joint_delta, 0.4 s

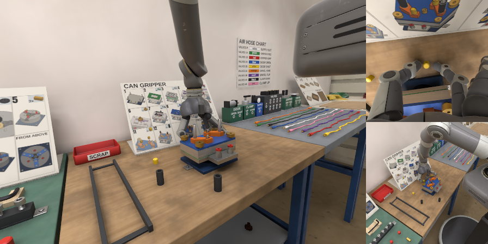R joints -56 59 -40 108 52 44 48, 521 203 24, 0 0 -100, 10 -99 0, 27, tips 0 -26 176, 30 125 157, 0 24 178, -30 125 157. Torso joints 901. Base. Camera -57 367 241, 96 -19 -22, -21 -98 -6

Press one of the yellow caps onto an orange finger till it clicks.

R500500500500500500500486t500507500i500500500m500491500r500500500 B500500500
